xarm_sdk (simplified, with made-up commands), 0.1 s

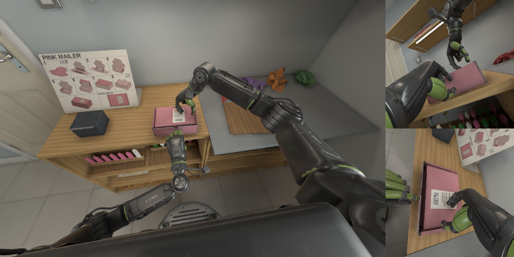R 555 -46 88, -8 -13 -99, 53 84 -16, 46, tips 15 16 124, 23 77 125, 6 77 125, -10 40 66, -21 39 60. L 456 -2 40, 89 -7 -45, -46 -10 -88, 10, tips 15 -29 124, 15 -65 125, 6 -43 75, -10 -40 66, -21 -39 60. Base. Head -8 52. Camera 96 -11 541, 61 -9 -79, -14 -99 0
right.set_servo_cartesian([554.7, -46.2, 88.3, -171.1, 0.3, 147.8])
right.set_gripper_position(406)
right.move_thumb(15.3, 16.2, 124.2)
right.move_index(22.8, 77.0, 125.5)
right.move_middle(6.3, 77.0, 125.2)
right.move_ring(-9.7, 40.3, 66.3)
right.move_little(-21.2, 39.3, 60.0)
left.set_servo_cartesian([456.5, -2.4, 40.3, -117.2, -6.8, -90.8])
left.set_gripper_position(86)
left.move_thumb(15.4, -29.2, 124.2)
left.move_index(15.3, -64.6, 125.5)
left.move_middle(6.4, -43.2, 74.5)
left.move_ring(-9.8, -40.1, 65.7)
left.move_little(-21.1, -38.9, 59.7)
base.move(0.0, 0.0, 0.0)
head.move(-8.1, 51.9)

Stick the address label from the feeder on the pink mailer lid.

right.set_servo_cartesian([532.1, -46.9, 82.2, -170.1, 0.0, 148.0])
right.set_gripper_position(411)
right.move_thumb(15.4, 16.1, 124.2)
right.move_index(24.3, 78.2, 125.5)
right.move_middle(6.4, 77.7, 124.7)
right.move_ring(-9.7, 40.3, 66.4)
right.move_little(-21.1, 39.3, 60.1)
left.set_servo_cartesian([456.8, -2.4, 40.2, -117.2, -6.8, -90.7])
left.set_gripper_position(84)
left.move_thumb(15.3, -29.3, 124.2)
left.move_index(15.3, -65.0, 125.2)
left.move_middle(6.3, -43.3, 73.8)
left.move_ring(-9.8, -40.6, 65.2)
left.move_little(-20.9, -38.8, 59.7)
base.move(-0.1, 0.0, 0.0)
